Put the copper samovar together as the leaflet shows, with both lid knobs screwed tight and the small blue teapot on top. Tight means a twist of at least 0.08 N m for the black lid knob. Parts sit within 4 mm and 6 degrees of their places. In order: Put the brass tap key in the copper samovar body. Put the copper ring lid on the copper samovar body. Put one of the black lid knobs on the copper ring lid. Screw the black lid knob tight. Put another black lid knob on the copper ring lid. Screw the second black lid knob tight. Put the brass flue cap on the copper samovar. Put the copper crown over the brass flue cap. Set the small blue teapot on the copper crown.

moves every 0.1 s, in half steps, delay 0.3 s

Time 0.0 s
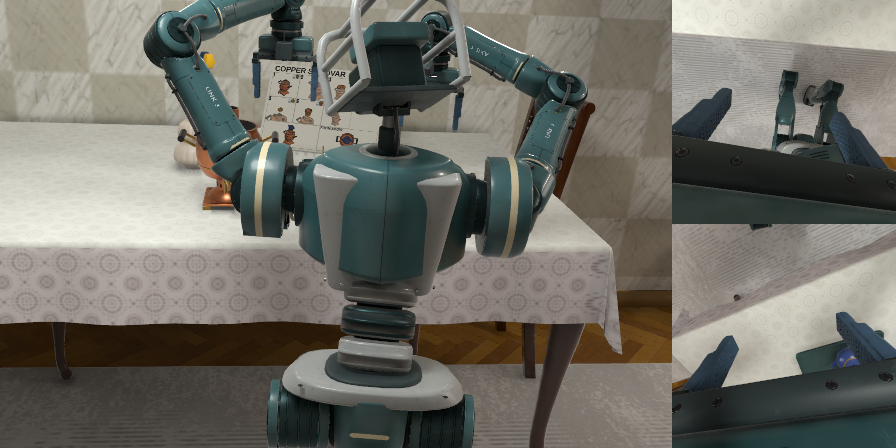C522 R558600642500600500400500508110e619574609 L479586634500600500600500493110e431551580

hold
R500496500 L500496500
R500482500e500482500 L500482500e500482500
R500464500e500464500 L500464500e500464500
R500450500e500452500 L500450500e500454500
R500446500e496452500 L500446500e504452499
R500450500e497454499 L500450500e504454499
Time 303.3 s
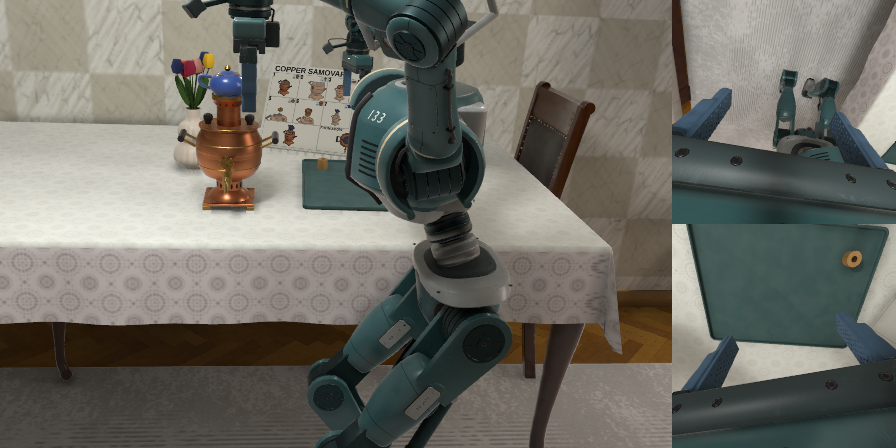C522 R522612761499600500466500594110e576566709 L471566528500600500491500600110e532530489

hold
hold
hold
hold
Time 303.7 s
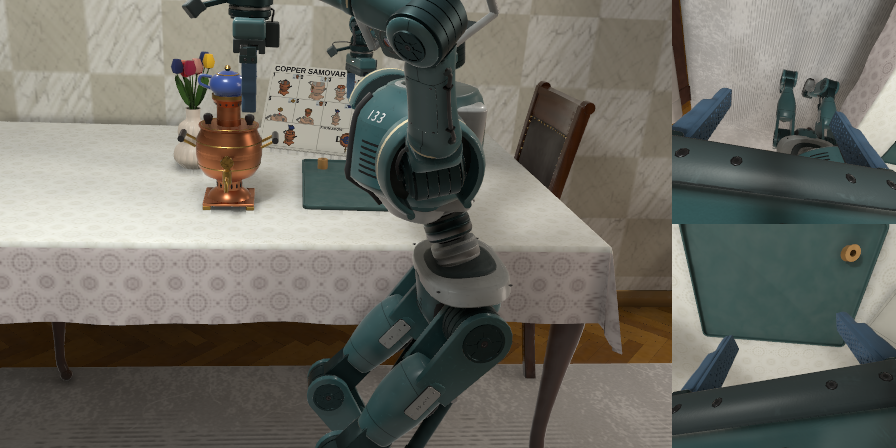C522 R525614763499600500464499593110e577567709 L471566528500600500491500600110e532530489

hold
hold
hold
hold
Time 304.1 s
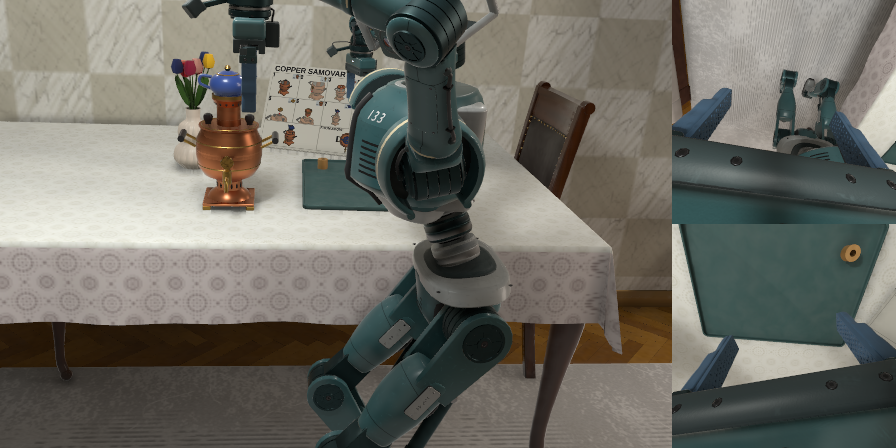C522 R524614763499600500464499593110e577567709 L471566528500600500491500600110e532530489

hold
hold
hold
hold
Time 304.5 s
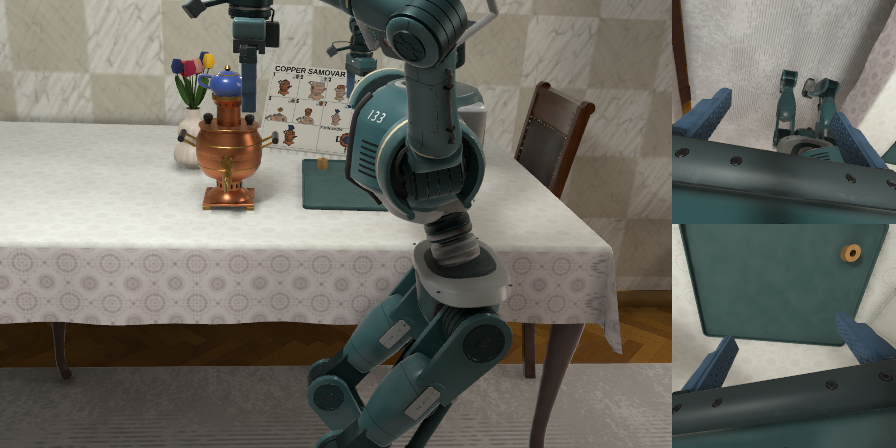C522 R524614763499600500464499593110e577567709 L471566528500600500491500600110e532530489

done
